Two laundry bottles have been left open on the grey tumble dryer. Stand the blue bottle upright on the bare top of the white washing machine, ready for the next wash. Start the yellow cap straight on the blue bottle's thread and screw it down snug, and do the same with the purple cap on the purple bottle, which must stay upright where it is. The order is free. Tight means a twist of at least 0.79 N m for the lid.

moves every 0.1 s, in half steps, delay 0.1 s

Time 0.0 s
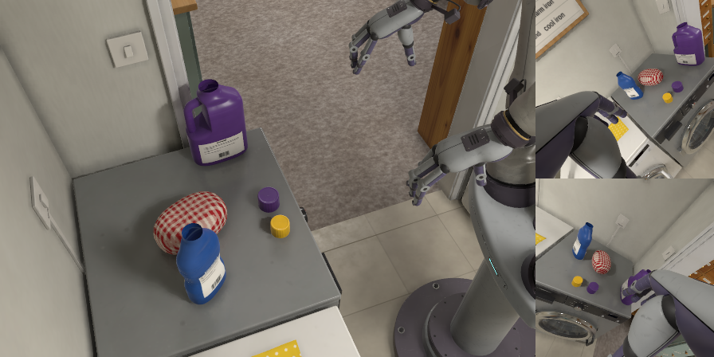C551 R555696491500600500400500494105t516488636i528615637m505616638r482616634 L572696404500600500600500507106t517512636i528385637m505384638r482384634

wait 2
Lr501510502
Lr504541499
Lr506569479
Lr505567459
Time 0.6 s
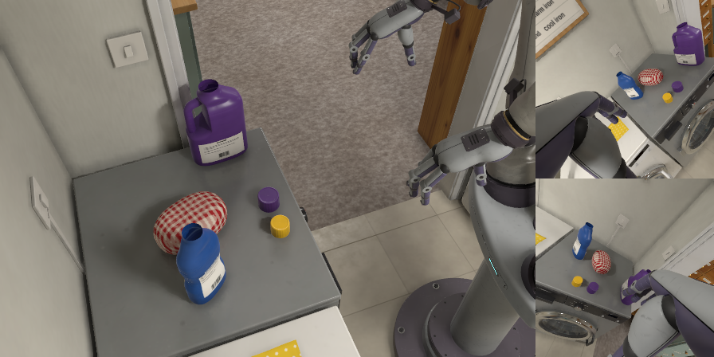C551 R555696491500600500400500494105t516488636i528615637m506616638r482616634 L572696404500600500600500507106t517512636i528385637m506384638r485412635

Lr503540464
hold
Lr500505490
Lr500503491
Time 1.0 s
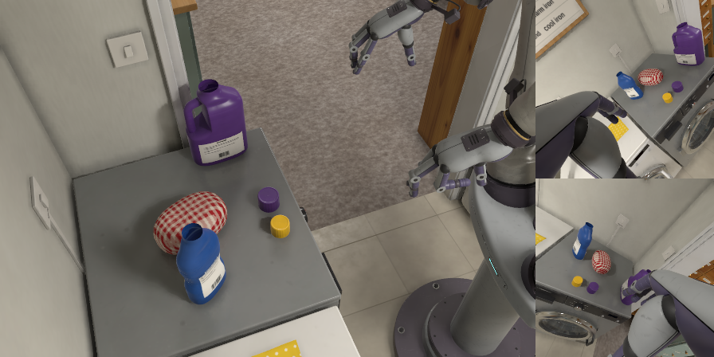C551 R555696491500600500400500494105t516488636i528615637m505616638r482616634 L572696404500600500600500507106t517512636i528385637m506384638r489467596

L490508505t500494501i499506501m500506500
L475520513499500499500t500489501i499511501m500512500
L456532522t500488501i499512500m500512500
L443542527500498497500t500488500i499510500m500512500
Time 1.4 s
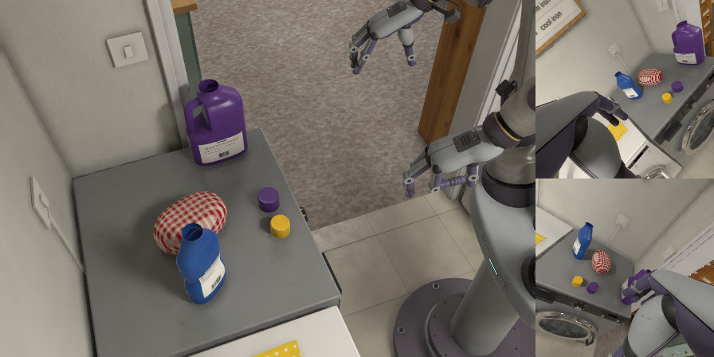C551 R555696491500600500400500494105t516488636i528615637m505616638r482616634 L570698406500600499600500507099t517506637i528391638m505390638r489469588

L434550532498498496500t500496500i500501500m500501500
L428556535t500488500i500505500m500507499r500501498
L427558537499500499500t500498500i500502500m500503500r500500501
L427558537t500498500i500503500m500505500r500500501
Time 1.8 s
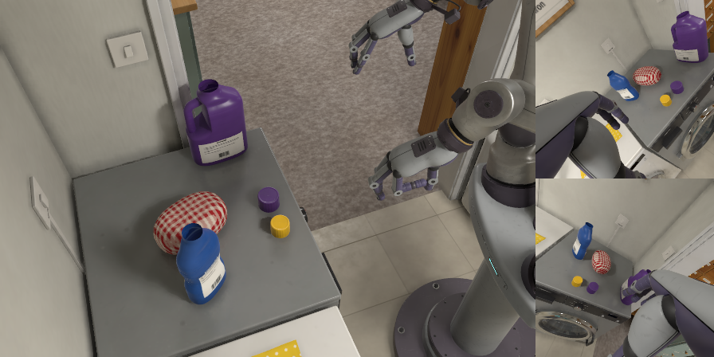C551 R555696491500600500400500494105t516488636i528615637m506616638r482616634 L554710413503600498600497508075t517492637i527401638m506401637r489470587

L428560538500500500500t500497500r500499501
L430560536500500500500t501481499i499508500m500509499r500501496
L428560535t500501500i500501500m500501500r500500499
L427562534i500501500r500500501
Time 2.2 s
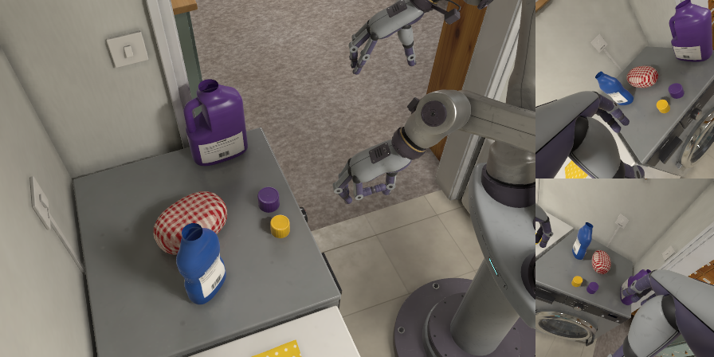C551 R555696491500600500400500494105t516488636i528615637m505616638r482616634 L540722420505600498600495507065t517486637i527404638m506406638r489470587

L427562534m500496501
L428562535m500498500
L430564534
L430564534
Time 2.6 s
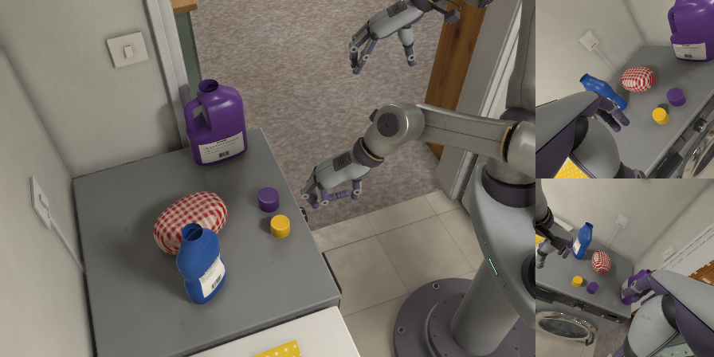C551 R555696491500600500400500494105t516488636i528615637m506616638r482616634 L522737429505600497600495507072t517493637i527405638m506405638r489470588

L431566535
L432566534502500504500
L434564532503500505500
L432568534
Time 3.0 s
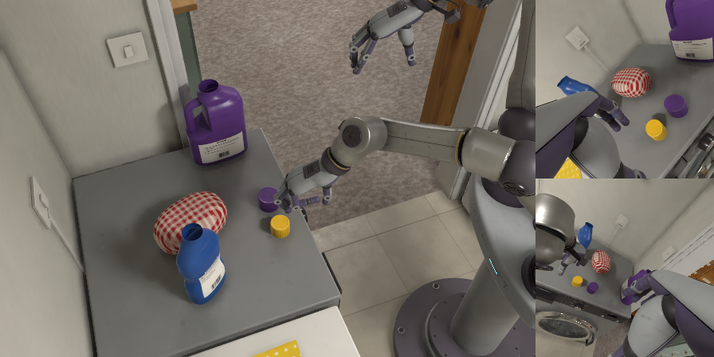C551 R555696491500600500400500494105t516488636i528615637m506616638r482616634 L507752436504600498600496507072t517493637i527405638m506404638r489470588

L439562532502500504500
L449554527502500507500
L460542521
L471532514502500504500
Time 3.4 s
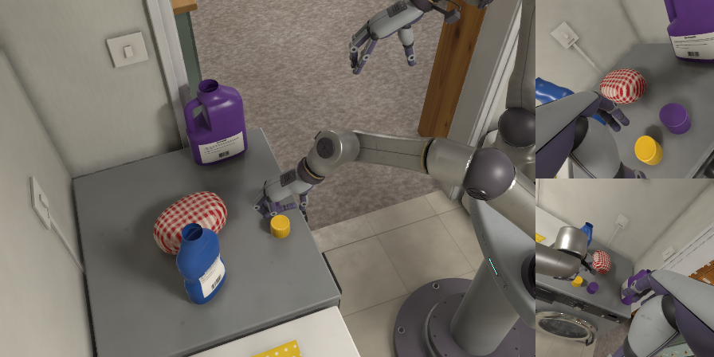C551 R555696491500600500400500494105t516488636i528615637m506616638r482616634 L496764442502600499600498507072t517493637i527405638m506404638r489470588

L482518508
hold
hold
L500502500
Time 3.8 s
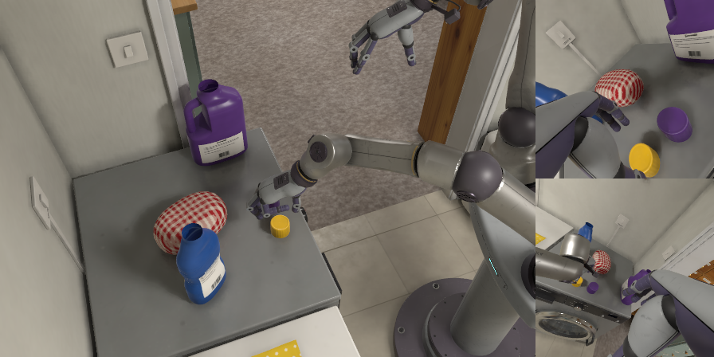C551 R555696491500600500400500494105t516488636i528615637m506616638r482616634 L492768444500600500600500507072t517493637i527405638m505404638r489470588

L500512500
L501526499
L500540500499502501500
L500546500
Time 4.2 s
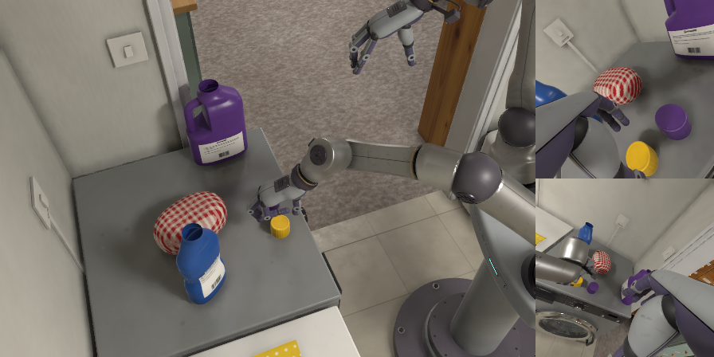C551 R555696491500600500400500494105t516488636i528615637m505616638r482616634 L492771444500600500600500507072t517493637i527405638m505404638r489470588

L500544500
L500536500
L500528500
L500520500
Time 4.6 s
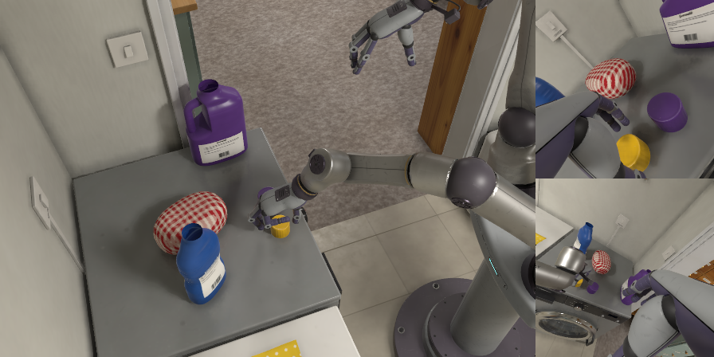C551 R555696491500600500400500494105t516488636i528615637m506616638r482616634 L492781444500600499600500506072t517493637i527405638m505404638r489470588

L500512500
hold
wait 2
Rt500504501i500496501m500495500r500495500 L500498500t500495500i500504500m500506500
Rt500510503i500494502m500497501 Lt500490500i499509500m500511500
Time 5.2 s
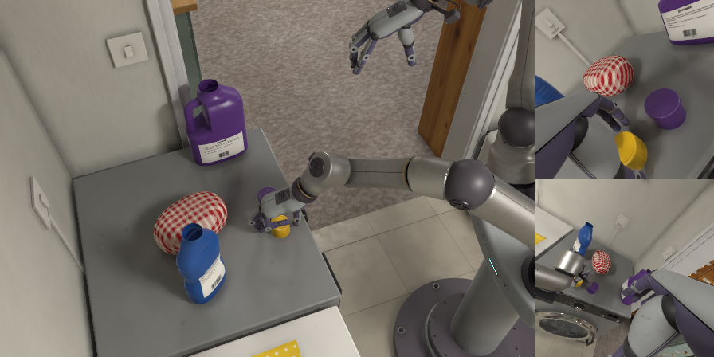C551 R555696491500600500400500494105t516488636i528615637m506616638r482616634 L492783444500600499600500506072t517493637i527405638m505404638r489470588

Rt500501500i500498500m500499500r500499500 L499498499t500489500i499510500m500512500
Rt500506501i500498500m500499500r500499500 Lt500490500i499511500m500512500
Rt500517503i499491502m500494500 Lt500490500i499512500m500512500
R497502497t500501500i500501500m500500499 L500496500t500490499i499514499m500512500
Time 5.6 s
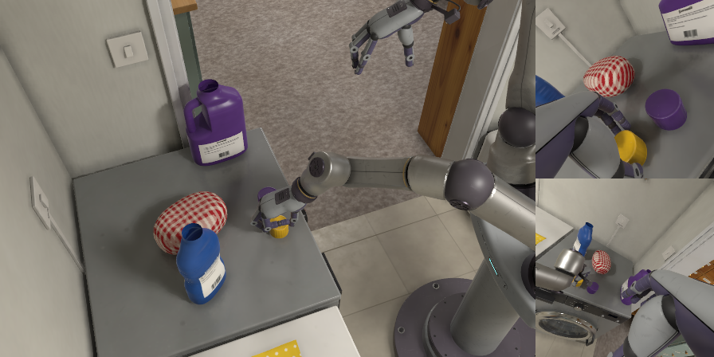C551 R555696491500600500400500494101t516494637i528611639m506613638r483612634 L492783444500600499600500507049t517482637i525416638m505418638r489470588

R484508491493502502500t500493499i500503499m500500499 L503478500t500503499i499514499m500499499
R466514481485504502500m500501500 L504456498500498500500t500491498i500504499m500504498r500500499
R450522472476506503500i500501499 L511436488500490500500t502472494i499509497m500511495r500501496
R437530465472506504500 L519422476499482499500t504455486i499516494m500519492r500502495
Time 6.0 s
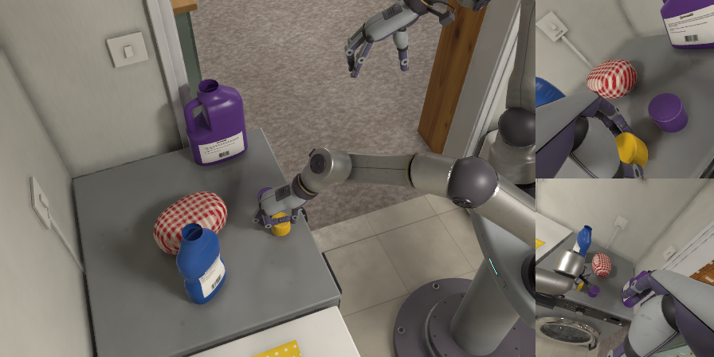C551 R552698488499600495400499495100t516493637i528610638m506611637r483611634 L492778444499600499600501507044t516484637i525426639m505422638r489470588

R428534460469508505500 L529416467498474496500t504456485i498520493m500521491r500501495
R421538456466508505500 L537414458498470496500t504456485i498522493m500523491r500501495
R420540455465510506500 L544414454497466497500r500501495
R420542455464510508500 L546416455497466497500r500501495
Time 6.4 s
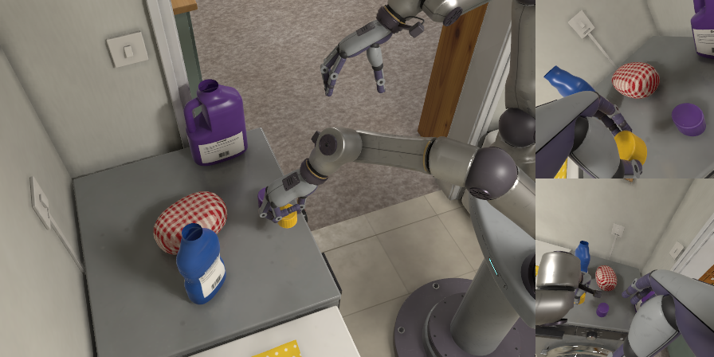C551 R536705479496596472400496501101t516492637i528610638m506610638r483611634 L498760437501600499597499525040t517479637i525424638m506422638r489471582

R421542453464510508500 L546416455497466497500r500501495
R424542453464510508500 L546418455497466497500r500501495
R424542453464510508500 L547418453499466499500r500500495
R422542452465512506500 L545420452499468499500
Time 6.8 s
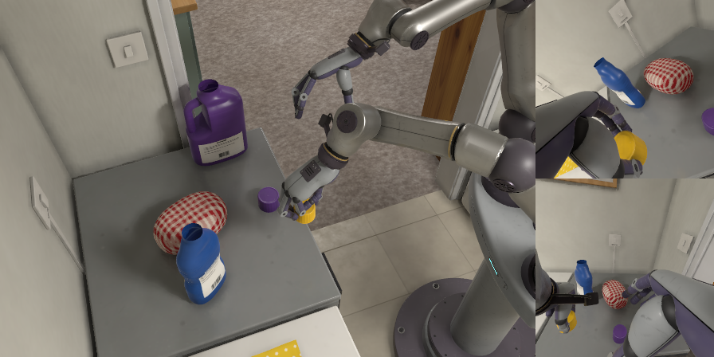C551 R519713468489585448401493509102t516492637i528610638m506610638r483611634 L508742427502600498588499548040t518480637i525424638m505422638r489472575

R425540452466512508500 L548420452499468499500t503456485r500500496
R426542450465512509500 L551420452499466499500
R428544452465512509500 L553420453500466500500
R427546453465514509500 L551424452499468501500
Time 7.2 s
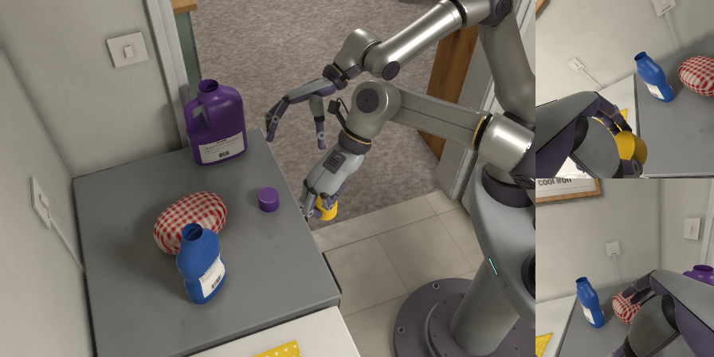C551 R502722456481569430402492519102t516492637i528610638m505610638r483611634 L519725417502600499573499568040t518480637i525424638m505422638r489472570

R428546454465514509500 L552424450499468501500
R432542456466514508500 L551428455499470501500
R434544454466514508500 L545438462499474501500
R437544454468516509500 L535452470500480500500
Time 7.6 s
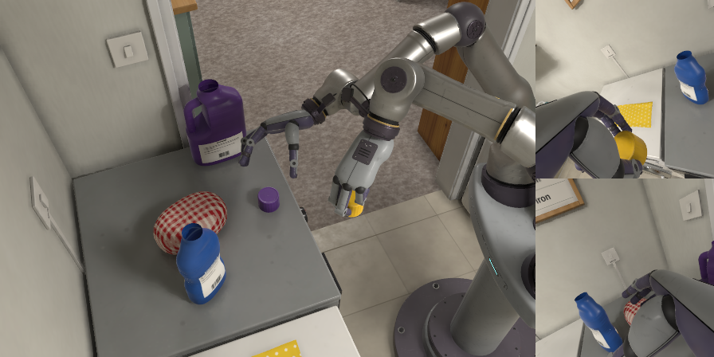C551 R486730446470547417405493531102t516492637i528610638m506610638r483611634 L530708406501600500555500584040t518479637i525424638m506422638r489473570

R438546452467518510500 L524466479500484500500
R442544451468516512500 L516478485499490499500
R445546453468516512500 L507490493
R451544456469516510500
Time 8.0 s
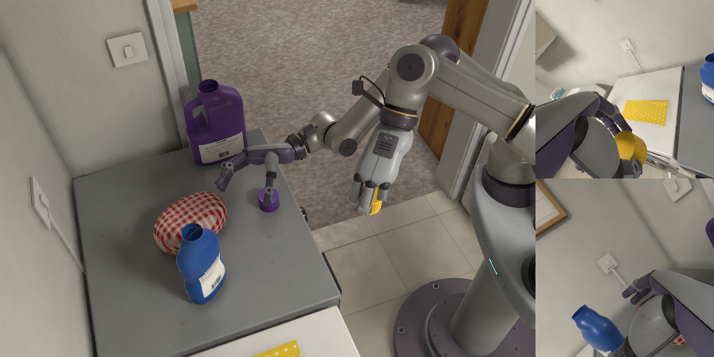C551 R472739435457524413410495543102t516492637i528610638m505610638r483611634 L536700401500600500545500589040t518479637i525424638m506422638r489473570

R460540461474514509500
R467534465476512508500
R479522476481510507500 L500500500500498500500t502456484m500523490
R483520483486508504500
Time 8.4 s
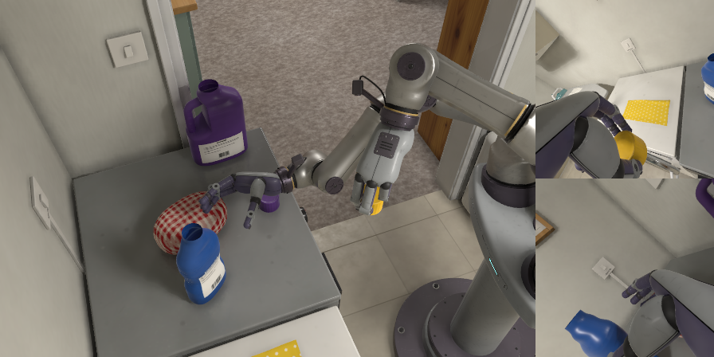C551 R463746428449505414414498551102t516492637i528610638m505610638r483611634 L536700401500600499544500590040t518479637i525424638m506422638r489473570

hold
R497502497499502501500
R501500499
R501502499
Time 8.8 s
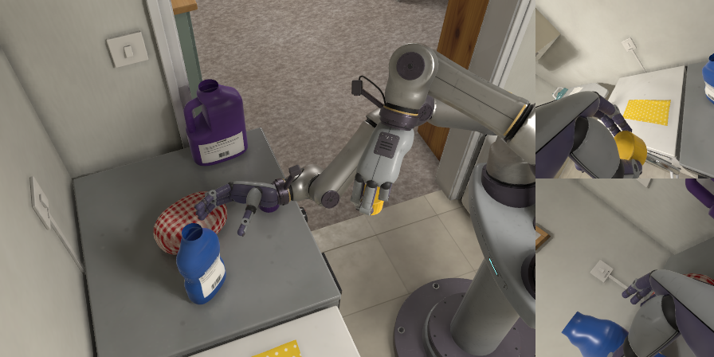C551 R460749425445497417417500555102t516492637i528610638m505610638r483611634 L536699401500600499544500590040t517479637i525424638m506422638r489473570

R499500499
R494504489
R489510479
R483514468
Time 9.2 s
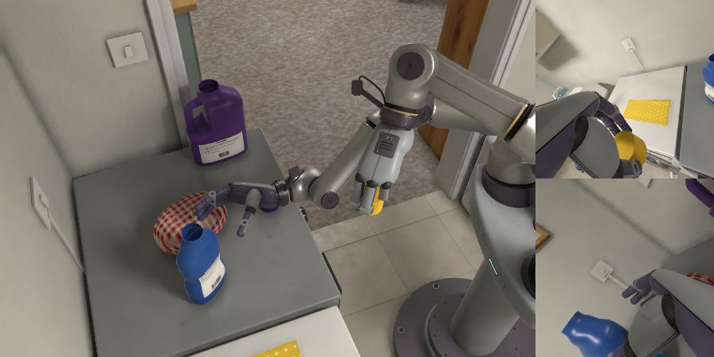C551 R460749424445497417417500555102t516492637i528610638m505610638r483611634 L536699401500600499544500590040t517479637i525424638m505422638r489473570

R475514462
R471514455
R471512455500502500500
R474510460
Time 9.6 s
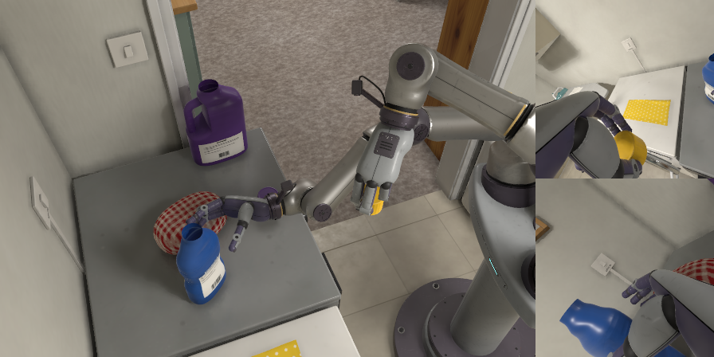C551 R454752416445497417417500555102t516492637i528610638m506610638r483611634 L536699401500600499544500590040t517479637i525424638m505422638r489473570

R477508466
R482506476
R491504484
R495502493
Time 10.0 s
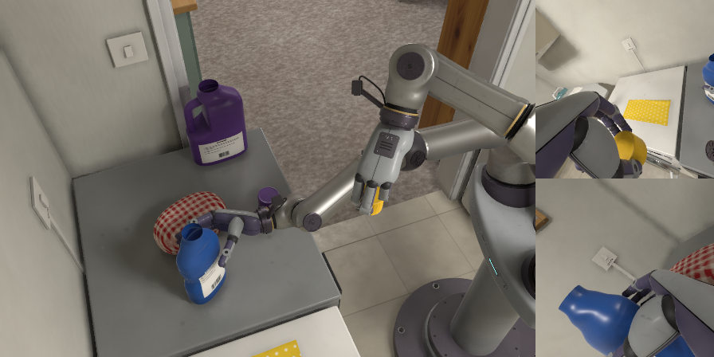C551 R449754408444497417417500556102t516492637i528610638m505610638r483611634 L536699401500600499544500590040t517479637i525424638m505422638r489473570

Lt502457485m500524490
hold
hold
R500500500t500502500i500497500m500498500r500498500
Rt500508500i499491500m500492500r501492500
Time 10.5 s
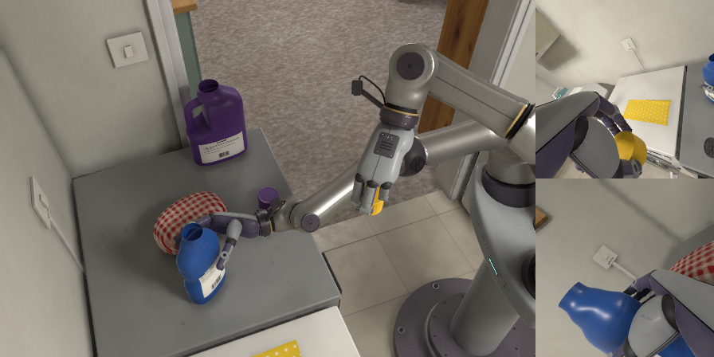C551 R449754407444497417417500556101t516492637i528610638m505610638r483611634 L536699401500600499544500590040t517479637i525424638m506422638r489473570

Rt500511500i499488500m500488500r501488500
Rt500510500i499488500m500489500r501489500
Rt500510500i499488500m500488500r501489500
Rt500510500i499488500m500488500r501488500
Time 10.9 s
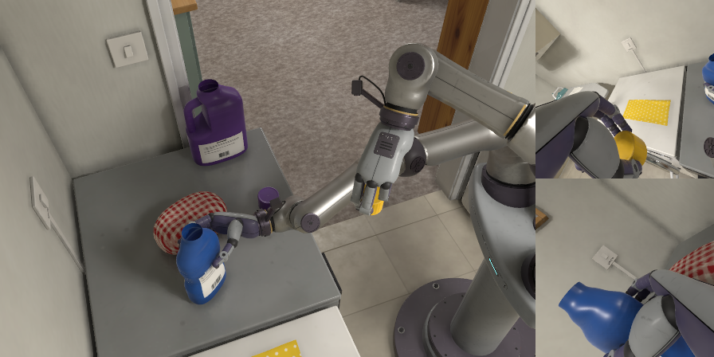C551 R449754407444497417417500556076t517504637i527596638m506598638r484598634 L536699401500600499544500590040t517479637i525424638m505422638r489473570

Rt500510500i499489500m500488500r501488500
Rt500497500i499488500m500488500r501488500
Rt500505500i500496500m500498500r500495500
Rt501524497i499490498m500496498
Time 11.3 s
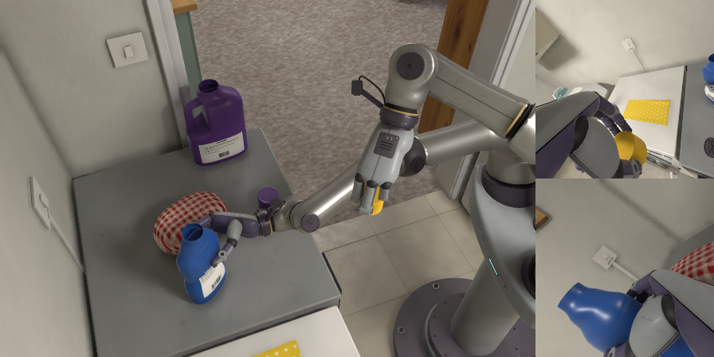C551 R449754408444497417417500556062t516506637i526585639m506585639r485584634 L536700401500600499544500590040t517479637i525424638m505422638r489473570

Rt503543492i499484496m500494497
Rt503546490i498478495m500490497r501493498
Rt503545488i498473494m500485496
Rm500484496
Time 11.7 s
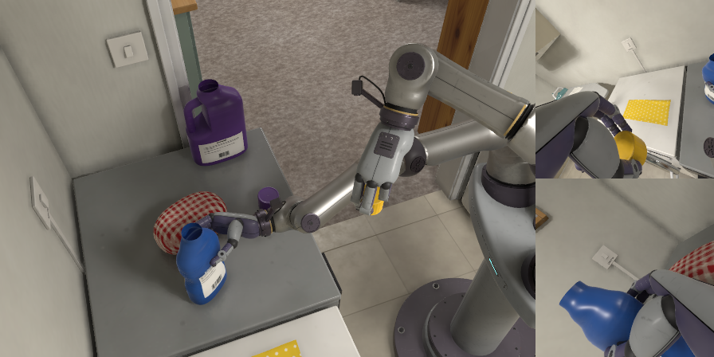C551 R449754407444497417417500556059t517511637i526587638m505587638r485584634 L536699401500600499544500590040t517479637i525424638m505422638r489473570

hold
Rt502545489
hold
R500492500
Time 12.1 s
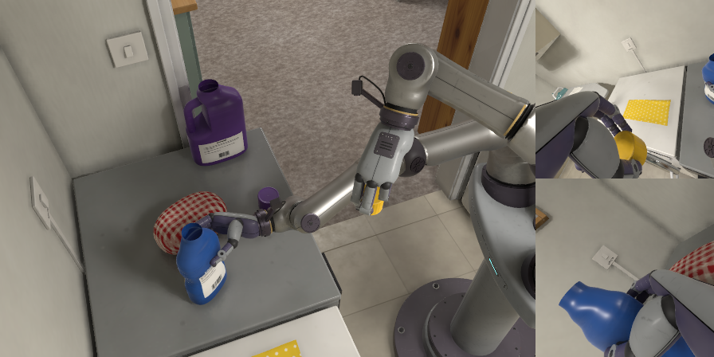C551 R449754407444497417417500556059t517511637i526586638m506586638r485584634 L536699401500600499544500590040t517479637i525424638m505422638r489473570

R500480500
R506462500500502500500
R513446498499506501500
R531446493499516501500t507546488
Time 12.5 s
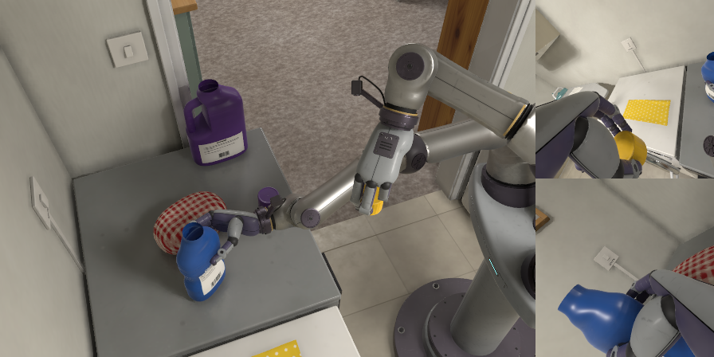C551 R450750407443497418418500557059t513510637i526585638m506586638r485585634 L536700401500600499544500590040t517479637i525424638m506422638r489473570

R552464487500524500500
R570478485500530500500
R580488486500536500500
R586492485500538500500
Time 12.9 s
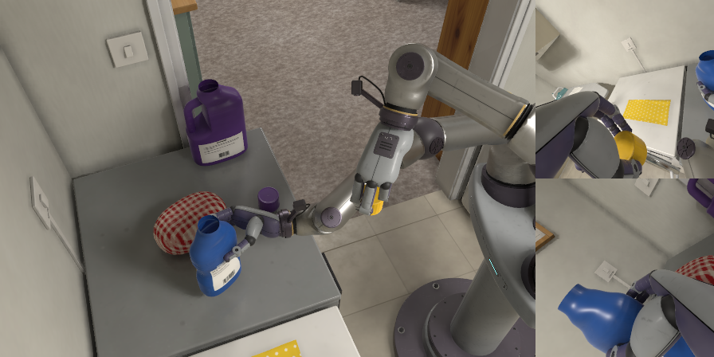C551 R461744406429497430430500572059t514510637i526585638m506586638r485585634 L536700401501600499544500590040t517479637i525424638m505422638r489473570

R590494486500538500500
R593496486500538500500t508546488r500493499
R596494486500538500500
R603496487499538501500
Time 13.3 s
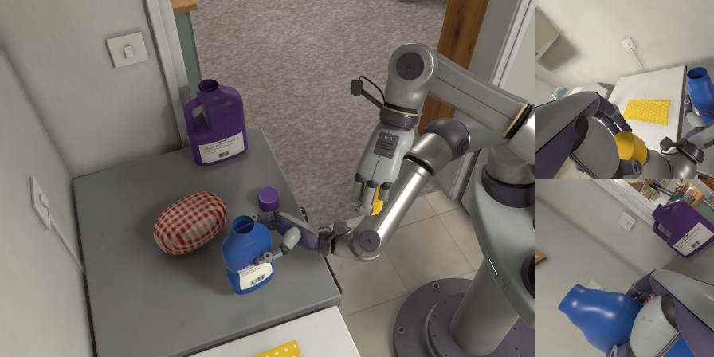C551 R480744404411497454454500589059t515511637i526585638m506586638r485585634 L536700401501600499544500590040t517479637i525424638m505422638r489473570

R604498491499538501500
R607500491500538500500
R607502491499536501500
R606504490500532503500
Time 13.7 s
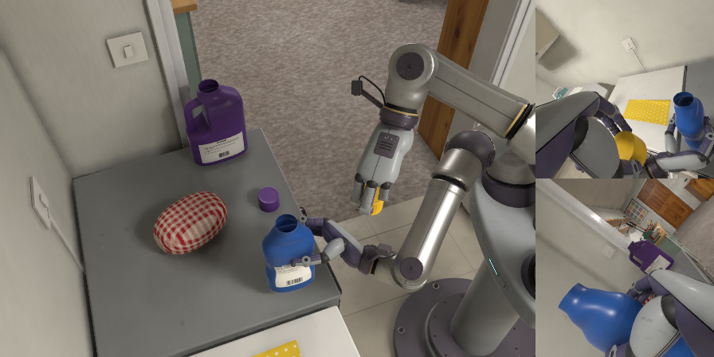C551 R503744404402498480480501598059t515510637i526585638m506586638r485584634 L536700401501600499544500590040t517479637i525424638m506422638r489473570

R604504491500530503500
R600502490499526501500 L500504500
R592500491499522501500 L500510500
R575498492501518501500 L500514500
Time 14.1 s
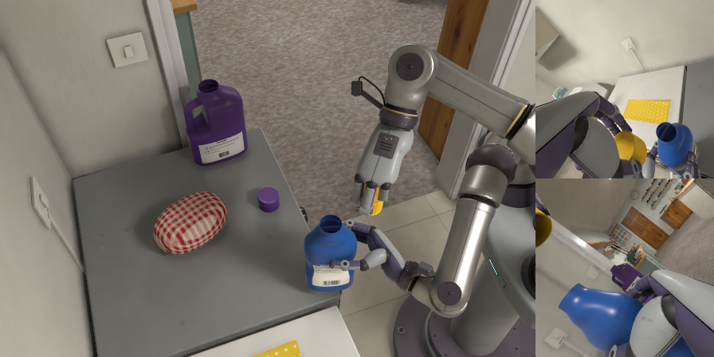C551 R522746403400497499499501600059t515510637i526585638m506586638r485584634 L536700401501600499544500590040t517479637i525424638m505422638r489473570

R559498494501514501500 L500518500
R544496496500510503500 L500518500499502501500
R530494497 L500516500
R515496498499502501500t508546488r500493499 L499512499
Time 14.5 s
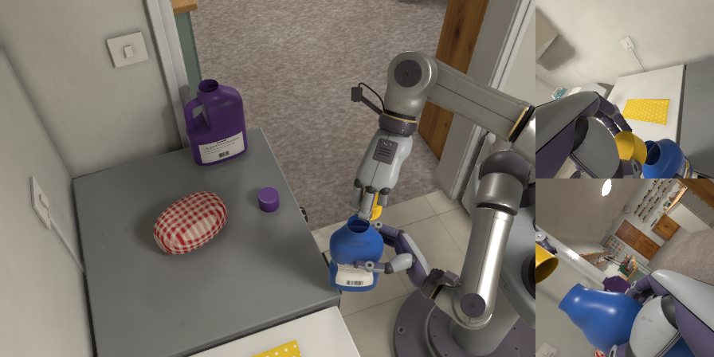C551 R537745402401497510510500599059t516510637i526585638m505586638r485584634 L536704401500600499544501590040t517479637i525424638m505422638r489473570

L499508499
L501504499
Lm500525489
L500500500
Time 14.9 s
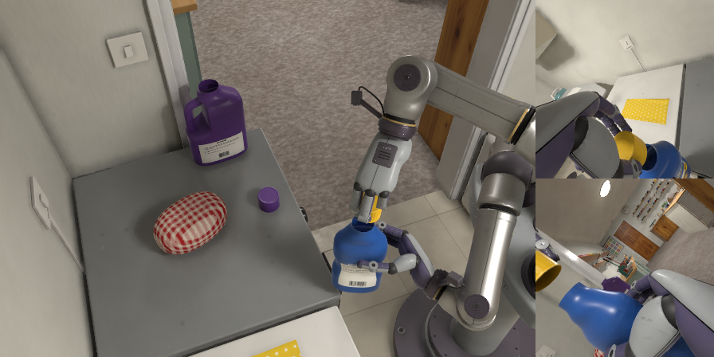C551 R538745402401497511511501599059t517510637i526585638m505586638r485584634 L536705401500600499544501590040t517479637i525424638m506422638r489473570

hold
hold
L496504502500500497500
L492510503498500496500
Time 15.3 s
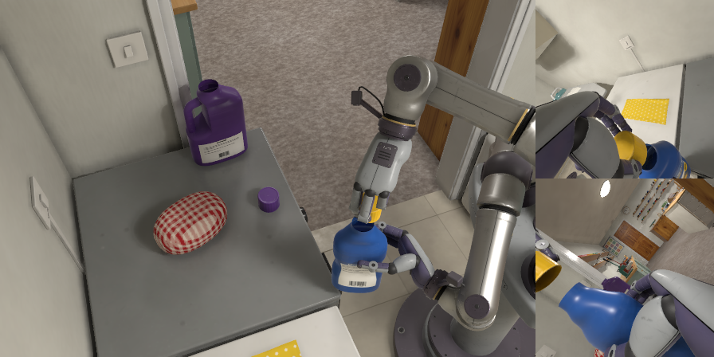C551 R538745402401497511511500599059t517510637i526585638m505586638r485584634 L536705401500600499544501590040t517479637i525424638m505422638r489473570

L490512505497500495500
L495508503
L496504502499500499500
hold
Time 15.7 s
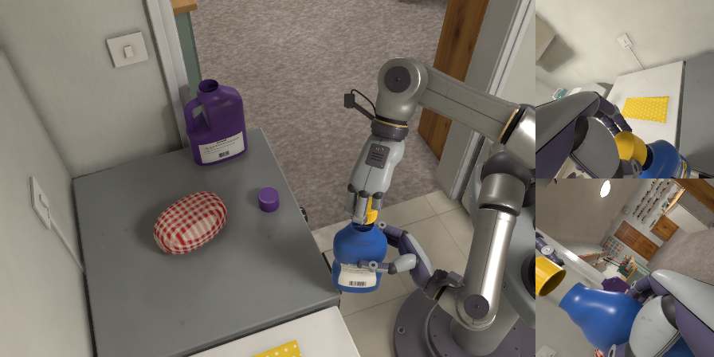C551 R538745402401497511511500599059t517510637i526585638m505586638r485584634 L534708401503600497544501590040t517479637i525424638m505422638r489473570

hold
hold
hold
hold
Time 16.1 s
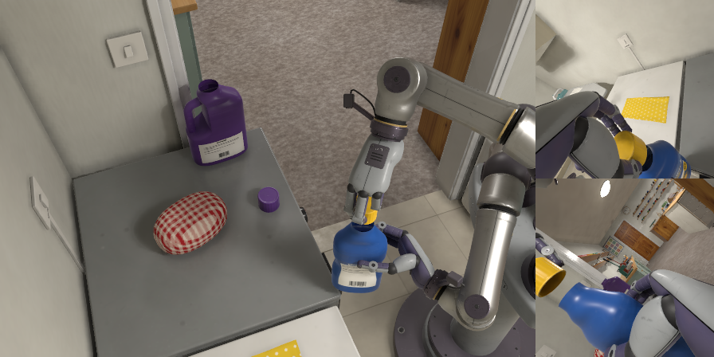C551 R538745402401497511511500599059t517510637i526585638m505586638r485584634 L534708401503600497544501590040t517479637i525424638m505422638r489473570

L501502499
L501506499
L500510500
L501512501
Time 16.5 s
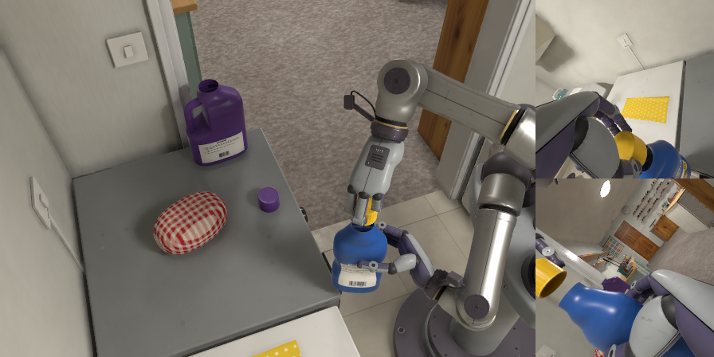C551 R538745402401497511511500599059t517510637i526585638m506586638r485584634 L534708401503600497544501590040t517479637i525424638m505422638r489473570

L501512501
Rt505546488 L500512500
L500512500
L500510500
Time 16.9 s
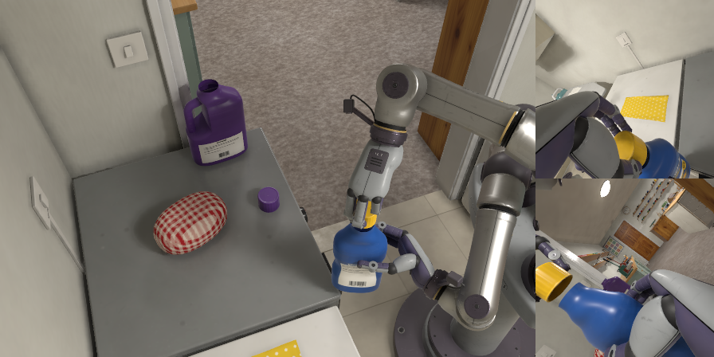C551 R538745402401497511511500599059t516510637i526585638m505586638r485584634 L534711401503600497544501590040t517479637i525424638m505422638r489473570

L500510500
L500512500
L500512500
L500512500
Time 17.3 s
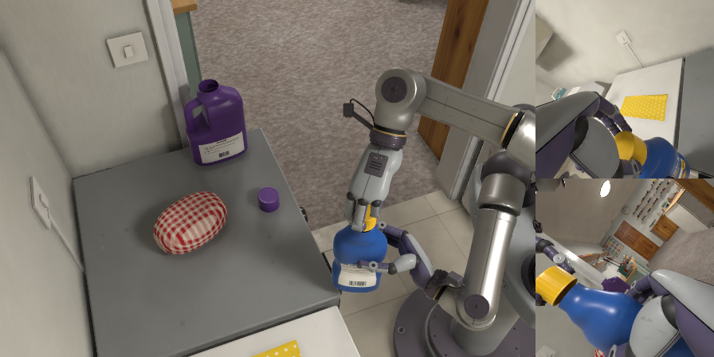C551 R538745402401497511511501599059t516510637i526585638m505586638r485584634 L534714401503600497544501590040t517479637i525424638m506422638r489473570

L500510500
L500510500
L501512501
L501510501
